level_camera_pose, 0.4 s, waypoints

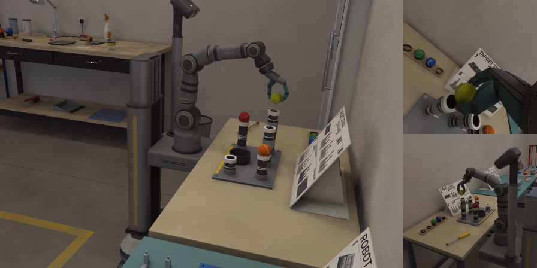R 337 434 1605, 0 100 0, 89 0 -45, 42, tips 13 12 104, 18 66 105, 4 66 106. Base. Camera 701, 2 36 93, 100 -5 0
R584608651500600500589500455042t500500500i500500500m500500500 B500500500

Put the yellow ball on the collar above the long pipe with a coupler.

R583614652500600500589500455027t501517497i500489499m500492498
